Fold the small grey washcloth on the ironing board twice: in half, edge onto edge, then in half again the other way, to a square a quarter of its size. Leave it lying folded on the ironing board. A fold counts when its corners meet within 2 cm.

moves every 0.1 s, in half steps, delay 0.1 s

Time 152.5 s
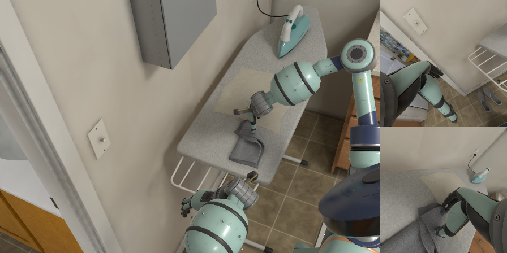C548 R530796514499600495501505600057t515512624i521587625m503581625r487582622e605705490 L486761401499600500589501454096t515512623i521394624m504394625r487393622e476713313

R499506492521514497500e441520509
R502506495519508498500e450524511
R503504497514504498500e460522509
R504502498510500498500
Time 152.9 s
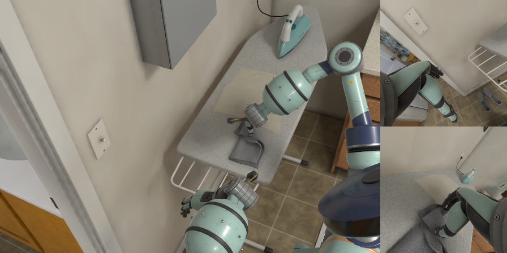C548 R529797513501599511514489598055t515512624i521582626m503582625r487582622e598708492 L486761401499600500589501454096t515512623i521394624m504394625r487393622e477713313

R504500498506500499500e471512504
hold
R504498498500500500500
hold
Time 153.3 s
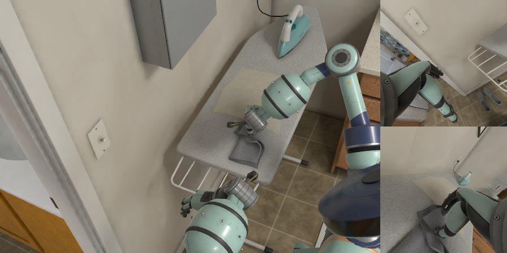C548 R529797513502599516515484598055t515512624i521582626m503582625r487582622e597710493 L486761401499600500589501454096t515512623i521394624m504394625r487393622e477713313

hold
R504502505
R508508507
R508512507
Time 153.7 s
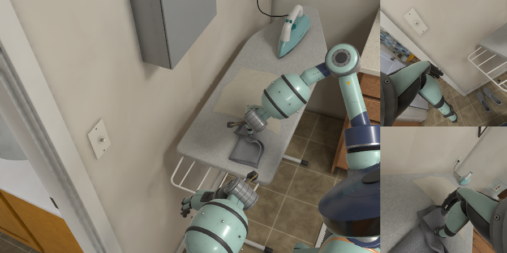C548 R529798513502599516514484598055t515512624i521582626m503582625r487582622e597710493 L486761401499600500589501454096t515512623i521394624m504394625r487393622e476713313

R506512504
R503508503
R503506503
R504504500t501501500
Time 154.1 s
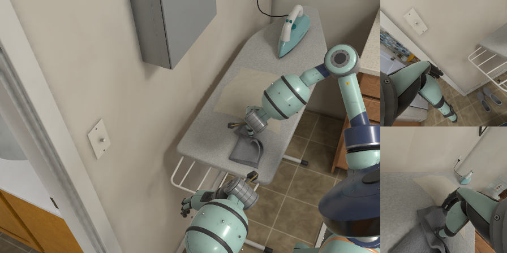C548 R530800514502599515514484598056t514511624i521582626m503582625r487582622e597711494 L486761401499600500589501454096t515512623i521394624m504394625r487393622e476713313

R504504500
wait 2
Rt501502501
Rt501500501i500502500m501502501r500502500
R503500503504500498500t501496501i500505500m501506501r500506500
R504500505508500499500t502491500i500509500m500509500r500509500
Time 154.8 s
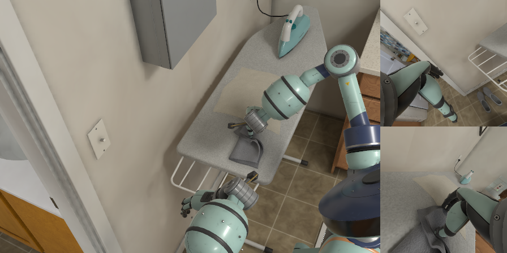C548 R530801514502599515514485598056t514511625i521582626m504582625r487583622e597712494 L486761401499600500589501454096t515512623i521394624m504394625r487393622e476713313

R504500505510502498500t502487500i500510500m500511500r500511500
R503502503510500498500t502483499i500511500m500511500r500511500
R503502503510500498500t502482498i500509500m500509500r500509500
R505502502510500498500t502482497
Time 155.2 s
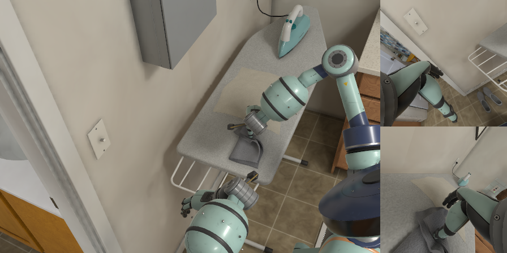C548 R530800516503598521514479597076t515503626i521594626m504594626r487595622e595711493 L486761401499600500589501454096t515512623i521394624m504394625r487393622e476713313

R504502500510500498500t502482496
R503502501510500498500t501484496
R503504501510500498500t501485496
R504502500510500498500t501486496
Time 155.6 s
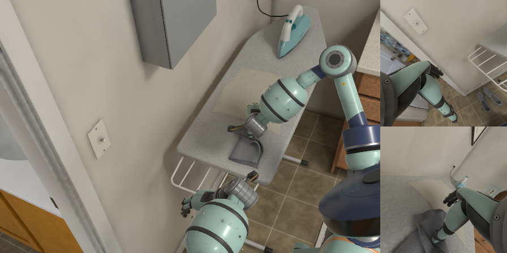C548 R530799517504596527514473595089t515495625i521600626m504599626r487600622e592710492 L486761401499600500589501454096t515512623i521394624m504394625r487393622e476713313

R504502500510500498500
R504504500510500498500t502489496
R504504498510500498500
R503504497510500498500t502492497
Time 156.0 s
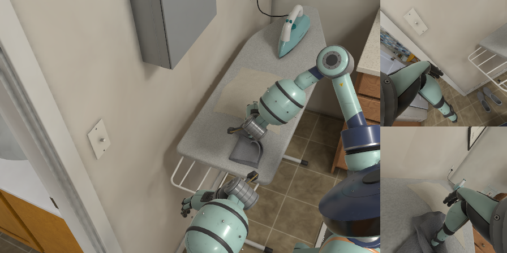C548 R530798518505594533514467593094t515490624i521600626m504599626r487600622e590709492 L486761401499600500589501454096t515512623i521394624m504394625r487393622e476713313

R503506497t502494498
Rt502495499
Rt502496499
Rt502497499
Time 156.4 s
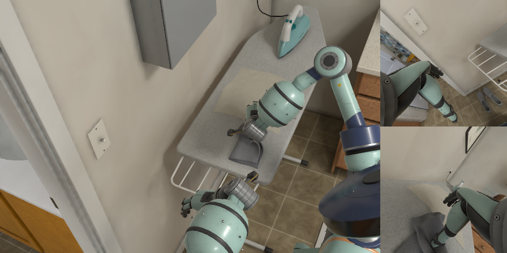C548 R530798518505593536513463592095t515490623i521600626m504599626r487600622e589709491 L486761401499600501589501454096t515512623i521394624m504394625r487393622e476713313

R502498499500500500500t501501500i500499500m500499500
R503484501494496501500t500508501i500496500m500495500r500496500e509512509
R504472500489490500500t500511501i500493500m500492500r500493500e537520519
R503464501486484502500t500514501i500490500m500490500r500490500e546514515
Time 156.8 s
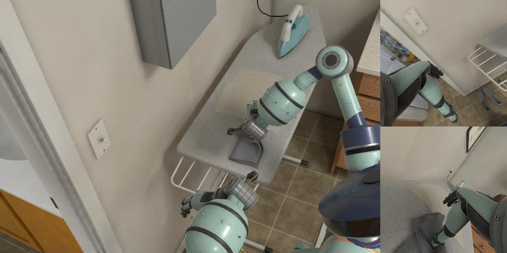C548 R530797518505594534512466593091t515492623i521598626m504598626r487599622e592709492 L486761401499600500589501454096t515512623i521394624m504394625r487393622e476713313

R497460499483478501500t500513501i500490500m500489500r500489500e541506508
R495468498486472498500t500512500i500490500m500489500r500489500
R495480498490468498500t500511500i500490500m500489500r500489500
R495488498492464497500t500509500i500490500m500490500r500489500
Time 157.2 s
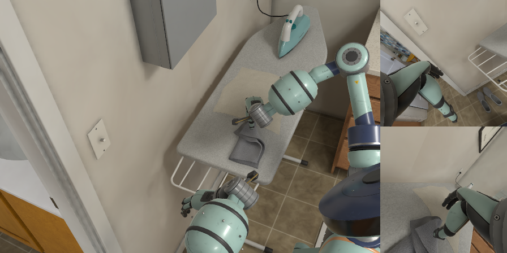C548 R529790517500597523497477597062t515508625i521586626m504585626r487586622e605711494 L486761401499600501589501454096t515512623i521394624m504394625r487393622e476713313

R495488498490464498500t500503500i500496500m500495500r500495500
R493488499489464496500t500502500i500495500m500496500r500496499
R492488497491464495500t500503500
R492490497492464497500t500499500i500498500m500499500r500498500
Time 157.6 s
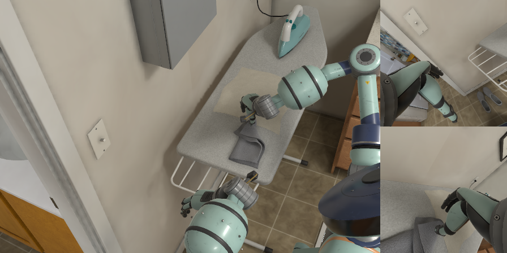C548 R526788517498599516471484594046t515516625i521577626m504576626r487577622e616715495 L486761402499600500589501454096t515512623i521394624m504394625r487393622e476713313

R490494498490464498500t500506499i500495499m500498499
R493496499490464498500t500502500i500499500m500500499
R493496499492464497500
R493498499494464496500i500502500m500501500
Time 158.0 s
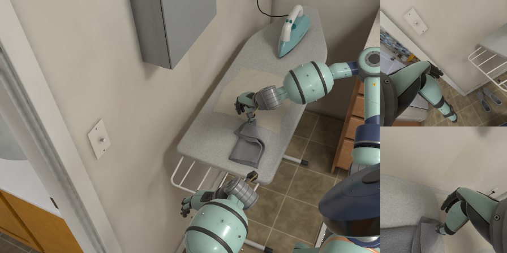C548 R524787516497600509449490586040t515518624i521573625m504574625r487575622e622720497 L486761401499600500589501454096t515512623i521394624m504394625r487393622e476713313

R494500496496464495500
R494502496498464495500
R495504498498462495500
R495504498498462495500
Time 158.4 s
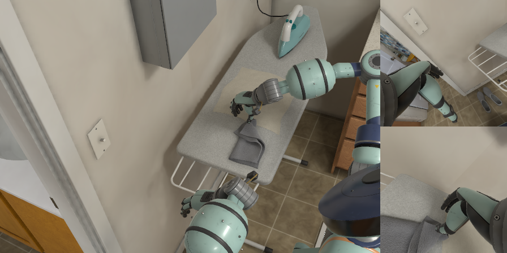C548 R521787515499600504426496567041t515519625i521574625m504575625r487575622e625723497 L486761401499600500589501454096t515512623i521394624m504394625r487393622e476713313

R495506498498464496500
R494508496498464496500
R494508496498462495500
R494506496498462495500
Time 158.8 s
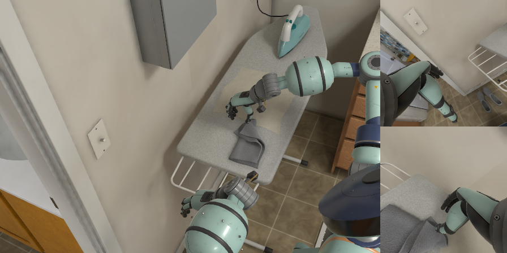C548 R519789515501600502412500547041t515519625i521574625m504575625r487575622e624725498 L486761401499600500589501454096t515512623i521394624m504394625r487393622e476713313

R494508496498464495500
R497508497498468496500
R498506496498474496500
R501504497497482499500
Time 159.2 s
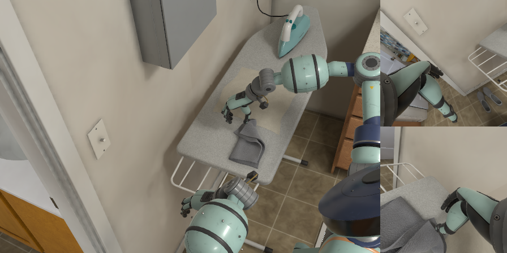C548 R516791514504600501402504519041t515519625i521574625m504575625r487575622e621727499 L486761401499600500589501454096t515512623i521394624m504394625r487393622e476713313

R501500497498490501500
R504498498500496500500
R505498498
hold
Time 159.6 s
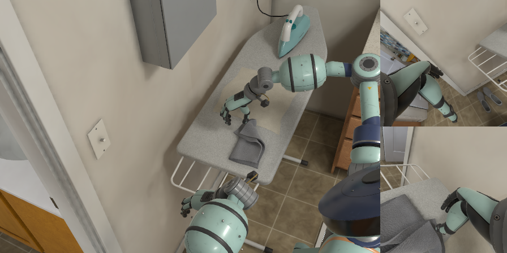C548 R516792514505600501401505510041t515519625i521574625m504575625r487575622e620728500 L486761401499600500589501454096t515512623i521394624m504394625r487393622e476713313

hold
R502504499499492498500t500499500i500502500m500502501r500502500
R498514501499484494500t500497500i500503500m500503501r500503500
R495522502500476491500
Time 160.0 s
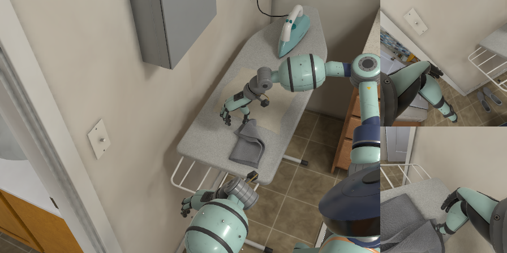C548 R516793514506600501400506506042t515519625i521575625m504575625r487576622e620728500 L486761401499600500589501454096t515512623i521394624m504394625r487393622e476713313

R492524501500470491500m500501500
R494522501499472492500
R498518501499478492500
R503516501500486496500
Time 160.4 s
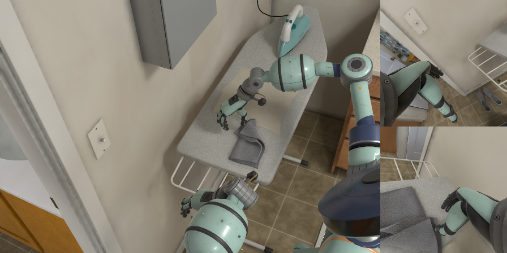C548 R514798515513599502402513486046t515516625i521577625m504577626r487578622e612729501 L486761401499600500589501454096t515512623i521394624m504394625r487393622e476713313

R506518499
R513514501500498500500
R521510502
R523506503
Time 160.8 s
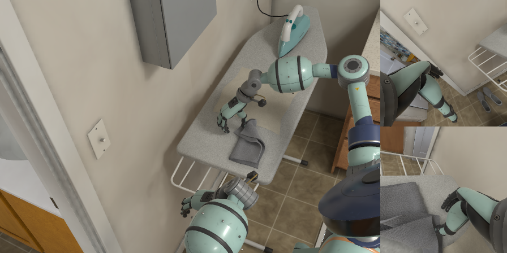C548 R515801516514599503403514481046t515516625i521577625m504577626r487578622e610730502 L486761401499600500589501454096t515512623i521394624m504394625r487393622e476713313

R522502501
R515498500
hold
R505498498
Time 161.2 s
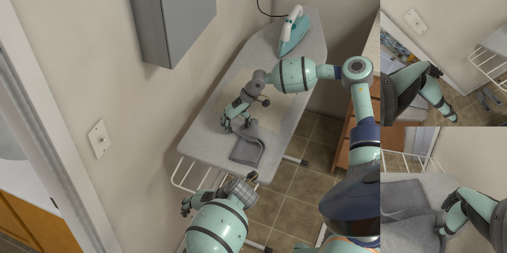C548 R518802516514599502403514481046t515516625i521577625m504577626r487578622e614732502 L486761401499600500589501454096t515512623i521394624m504394625r487393622e476713313

hold
hold
R504502498
R501508497
R501510497
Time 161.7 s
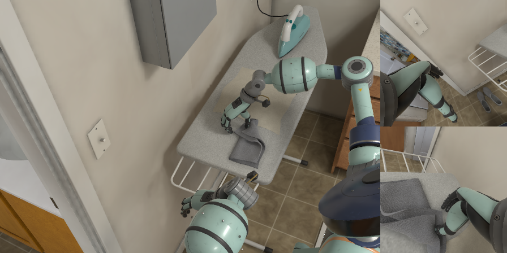C548 R518803516514599502403514482046t515516625i521577625m504577626r487578622e614732502 L486761401499600500589501454096t515512623i521394624m504394625r487393622e476713313

R502508499
R504506498
R506508499
Rm500501500
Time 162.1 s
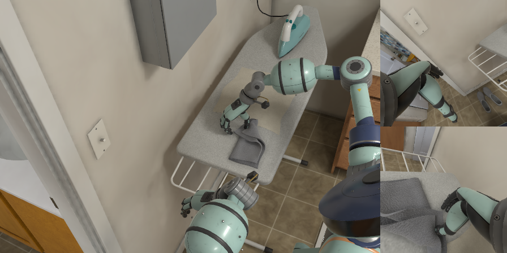C548 R517804516513599502403514482045t515516625i521576625m504577625r487578622e613732502 L486761401499600501589501454096t515512623i521394624m504394625r487393622e476713313

Rt500501500
Ri499502501
hold
Ri499503501
hold
Rt501500499i500504500
R507510501500500504500
R507510501499500512500
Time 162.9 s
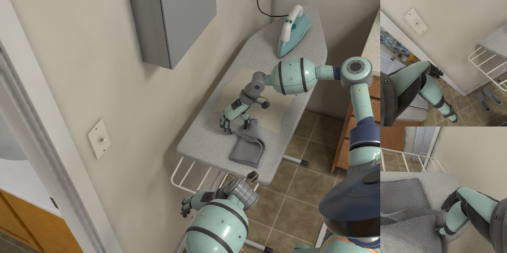C548 R517804516513599502403513481045t515516625i521576626m504577625r487578622e613732502 L486761401499600501589501454096t515512623i521394624m504394625r487393622e476713313

Ri500505500
R506506499499502503500t500501500
Ri499505500
Rt500501501
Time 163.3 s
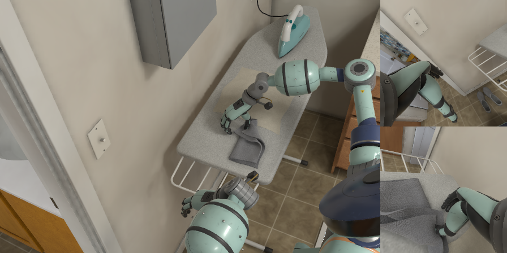C548 R517804516507600501402507482047t515516624i521578625m504577625r487578622e616735503 L487761401499600500589501454096t515512623i521394624m504394625r487393622e476713313

R506506499i500503501
Ri500502501
Rt500502500i501500500m500498500r500498500
Rt500505500i500496500m500495500r500495500
R508508499i500495500r500495500
R511506500i500495500m500495500r500495500
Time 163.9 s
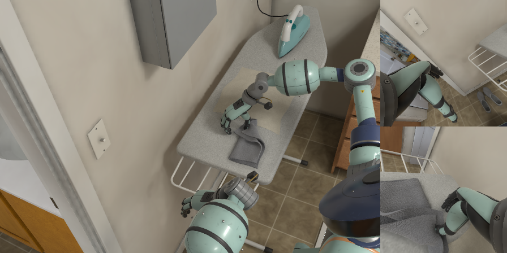C548 R517804516507600501402507482046t515516624i521579625m504575625r487576622e616735503 L486761401499600501589501454096t515512623i521394624m504394625r487393622e476713313

Rt500505500i500495500m500495500r500494500
R511506500t500505500i500494500m500495500r500494500
R511506500t500505500m500495500r500494500
R511506500t500505500i500494500m500495500r500494500
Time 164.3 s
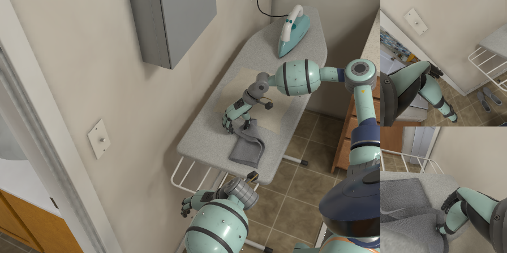C548 R518804516507600501402507482037t515520625i521573626m504569625r487569622e617735503 L486761401499600501589501454096t515512623i521394624m504394625r487393622e476713313

Rt500505500i500494500m500495500r500494500
R509506500t500505500i500494500m500495500r500494500
R511506500t500506500i500494500m500495500r500494500
R511506500t500506500i500494500m500495500r500494500
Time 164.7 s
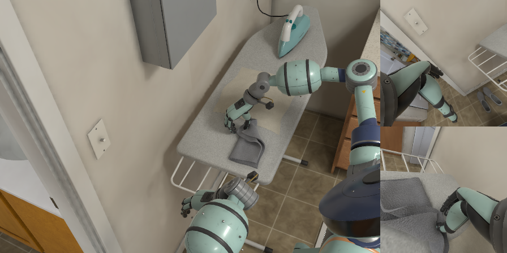C548 R518804516507600501402507482027t515523625i521566626m504563625r487561622e618736503 L486761401499600501589501454096t515512623i521394624m504394625r487393622e476713313

Rt500507500i500494500m500495500r500494500
R509506500t500507500i500494500m500495500r500494500
R511506500t500503500i500494500m500495500r500494500
Rt500502499i500494500m500495500r500494500
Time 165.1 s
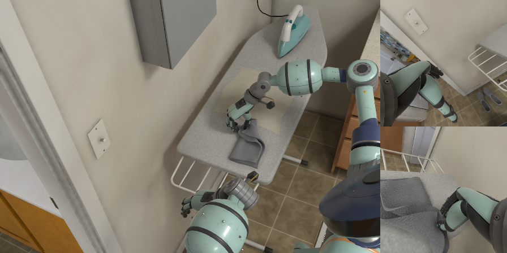C548 R519804517507600501402507482016t515527625i521559626m504557626r487554622e618736503 L487761401499600501589501454096t515512623i521394624m504394625r487393622e476713313

R508508499i500493500m500495500r500495499
R508506499i500493499m500494500
Ri500492498m500494500
R508506499t501509499m500498499
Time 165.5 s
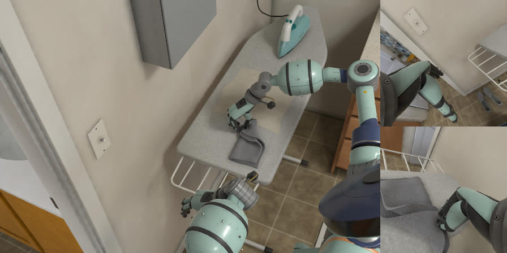C548 R520804517507600501402507482009t515528624i521553626m504551626r487548621e619736503 L486761401499600501589501454096t515512623i521394624m504394625r487393622e476713313

Rt502521494i499489495m500496497
Rt503533488i498484492m501493495
Rt504534485i498483491m501492495
Rt504530486m500495497
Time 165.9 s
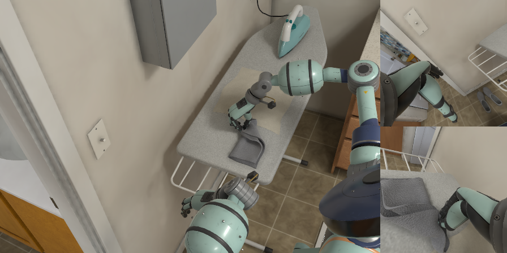C548 R520804517507600501402507482000t515534624i521548625m505545623r487547621e619737503 L487761401499600501589501454096t515512623i521394624m504394625r487393622e476713313

Rt504529486i497482491m499497498
hold
R505496498t504530487i497481491m500497500
R510486498t504530486i497481490
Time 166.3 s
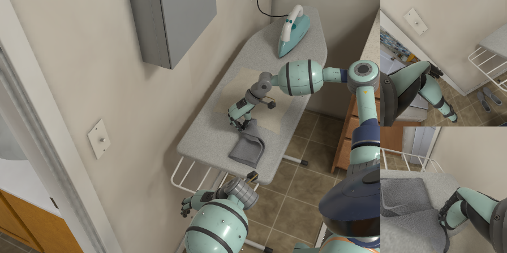C548 R520804517507600501402507482000t515536623i521548625m504541621r487547621e619737503 L486761401499600500589501454096t515512623i521394624m504394625r487393622e476713313

R516474497t504530486m501497499
R523466497t504530486
R524460496
R529464496500502500500
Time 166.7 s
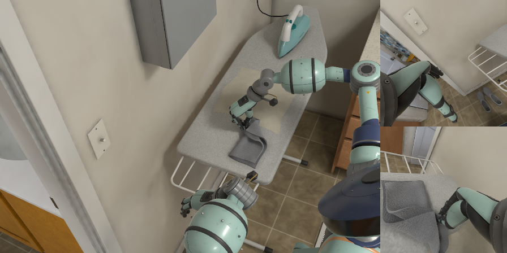C548 R521801517507600501402507482000t515538623i521548625m504541622r487547621e622737502 L486761402499600500589501454096t515512623i521394624m504394625r487393622e476713313

R535466495501504502500
R544472496499506503500
R549476496499508503500
R546482495499506503500
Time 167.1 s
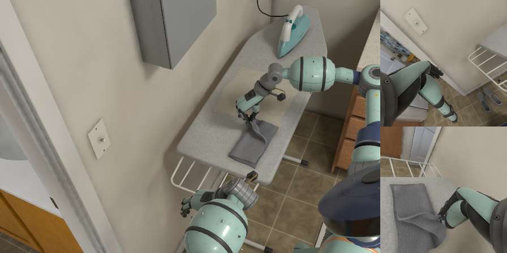C548 R528793516505600501401506484000t515539623i522549625m504541622r487547621e630742501 L486761401499600500589501454096t515512623i521394624m504394625r487393622e476713313

R539486494499506503500
R524492494
R512496497
hold
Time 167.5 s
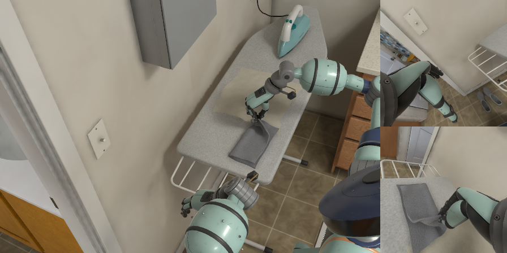C548 R535791516503600501401503489000t515539623i522549625m504541622r487547621e637752499 L486761401499600500589501454096t515512623i521394624m504394625r487393622e476713313

R505498496
R509500496
R525502498499504503500
R544506500499510503500
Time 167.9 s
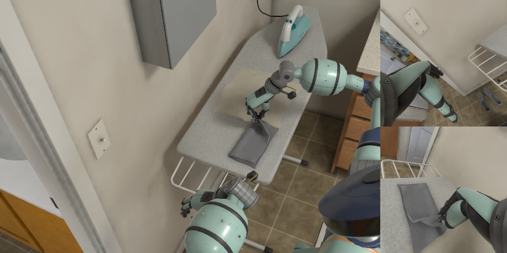C548 R535791516504600501401504489000t515539623i522549625m504541622r487547621e637752499 L486761401499600500589501454096t515512623i521394624m504394625r487393622e476713313

R551514501499512503500
R548518500499512503500
R540522497499512503500
R531526497501510502500
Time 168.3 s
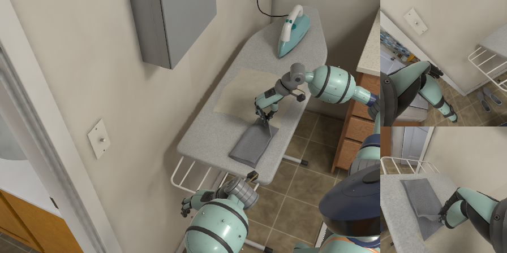C548 R544793516501600500400501497000t515539623i522549625m504541622r487547621e643768496 L486761402499600500589501454096t515512623i521394624m504394625r487393622e476713313

R525526498500508500500
R521524497498506501500
R514514496
R507504497500502500500
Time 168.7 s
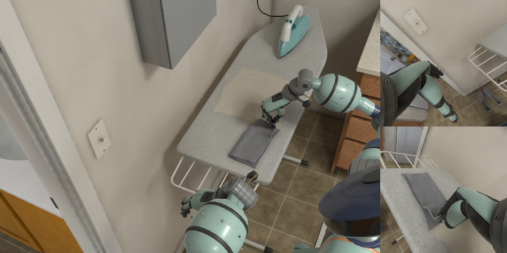C548 R548798517500600500400500503000t515539623i522549625m504541622r487547621e647778491 L486761401499600500589501454096t515512623i521394624m504394625r487393622e476713313

hold
R501498497
Rt503527487i497480490
R504498498t502518493i498490496m500504501r500507501
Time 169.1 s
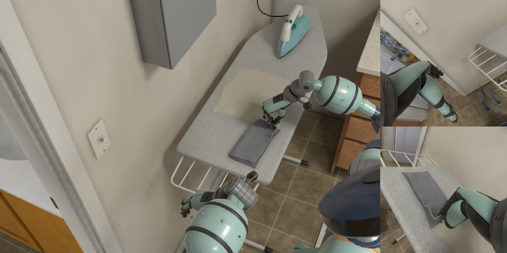C548 R549800516500600500400500505000t515539623i522549625m504541622r487547621e647779491 L486761401499600500589501454096t515512623i521394624m504394625r487393622e476713313

R505496498t500497500i500510501m499520504r499518502
R508494499t500481501i500523500m498532504r500525501
R510494498t501478501i500523500m499527502r500517500
R511496500t501480501i500517499m501515500r501508499
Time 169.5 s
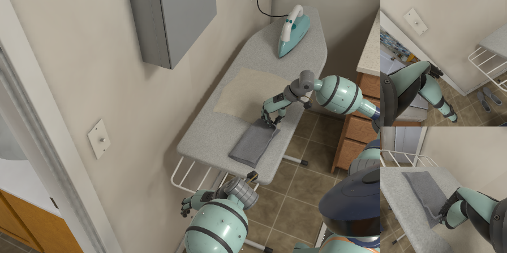C548 R550799517500600500400500505007t514536623i521557626m503559625r486563623e647779491 L486761401499600500589501454096t515512623i521394624m504394625r487393622e476713313

R513496501t500492500i500509499m501506499r501506499
R513496501i500503500m501503500
R518494501t500501500
R528488503e502488504
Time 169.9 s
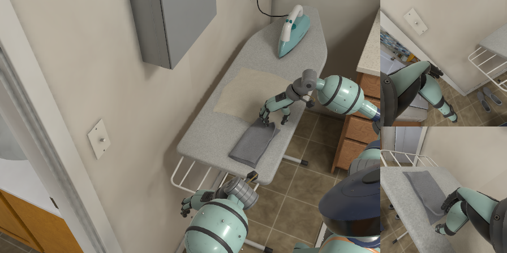C548 R552799517500600500400500505043t515517624i521575625m504575625r488574622e648781490 L486761401499600500589501454096t515512623i521394624m504394625r487393622e476713313

R536482506500498500500e503488503
R531468506500494500500
R521454504501488502500
R503440492501482502500
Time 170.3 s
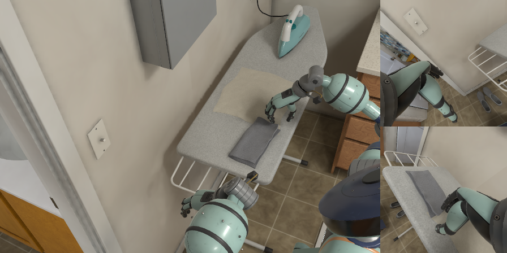C548 R558795519500600500400500503042t515518624i521575626m504575625r488576622e649782488 L486761401499600500589501454096t515512623i521394624m504394625r487393622e476713313

R488436483500478500500
R475450474500470500500
R466472467500464500500
R456484460500462500500
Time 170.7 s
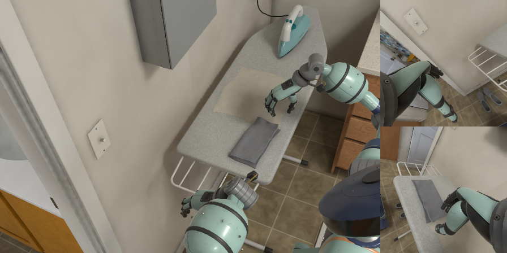C548 R555784516499600500401499486042t515518624i521575626m504575625r488576622e646775493 L486761401499600500589501454096t515512623i521394624m504394625r487393622e476713313

R453488458500464500500
R471492469500476500500
R492498486
hold
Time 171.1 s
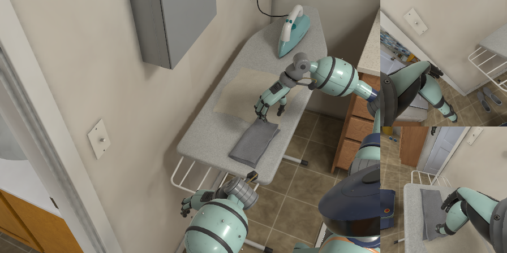C548 R547781509500600500407500464042t515518624i521575626m504575625r488576622e642763497 L486761401499600500589501454096t515512623i521394624m504394625r487393622e476713313

hold
R491502484500492500500
R475504469502482499500
R463510455503474497500
